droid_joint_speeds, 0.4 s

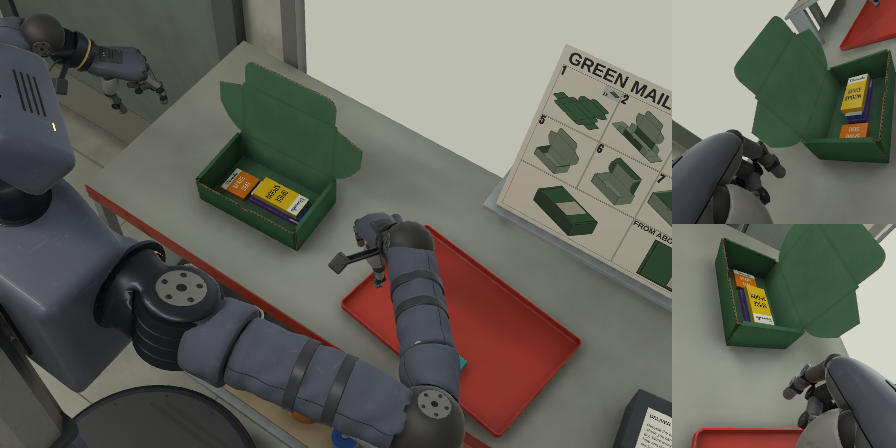R joints 70 80 -87 119 93 -41 -22, 435 -278 122, 0 0 -100, 59 81 0, 47, tips 15 4 124, 15 89 126, 6 43 75, -10 40 66, -21 39 60. L joints 35 80 -45 127 80 -40 -3, 445 243 170, 12 -12 -99, -69 70 -17, 41, tips 15 -9 125, 15 -85 125, 6 -44 74, -10 -40 66, -21 -39 59. Torso joints 735. Base. Camera -230 -676 1370, 46 32 -83, 58 -81 1

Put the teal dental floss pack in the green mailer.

[-0.12, 0.24, 0.13, -0.55, 1.04, -0.53, -1.73, 0.51, 0.000, 0.000, 0.000, 0.000, 0.000, 0.000, 0.000, 0.000, 0.000, 0.000, 0.000, 0.000, 0.000, 0.000, 0.000, 0.00, 0.00, 0.00, 0.00, 0.00, 0.00, 0.01, 0.57, 0.000, 0.000, 0.000, 0.000, 0.000, 0.000, 0.000, 0.000, 0.000, 0.000, 0.000, 0.000, 0.000, 0.000, 0.000, 0.000, 0.000, 0.000, 0.000]
